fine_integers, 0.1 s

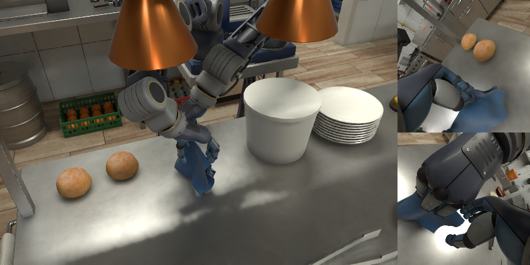R 770 -360 127, 0 0 -100, 3 100 0, 48, tips 12 9 104, 18 70 105, 3 68 105, -11 68 102. L 693 -370 124, 0 0 -100, -11 99 0, 0, tips 13 -26 103, 17 -37 104, 4 -35 104, -11 -38 103. Camera 1358 -541 677, -75 24 -61, 33 95 -3
77006,-36025,12746,477,31412,25,4778,1230,856,10427,1770,7005,10511,341,6784,10509,-1087,6816,10219,69301,-36989,12404,-1692,31365,-31,0,1280,-2589,10338,1749,-3673,10358,382,-3545,10402,-1082,-3817,10254

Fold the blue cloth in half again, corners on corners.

76995,-36029,12730,475,31416,25,4643,1243,900,10465,1775,6924,10538,372,6875,10489,-1090,6833,10198,69313,-36997,12419,-1695,31359,-36,0,1856,-6352,8224,1369,-1515,8945,484,-2551,9782,-1082,-3811,10253
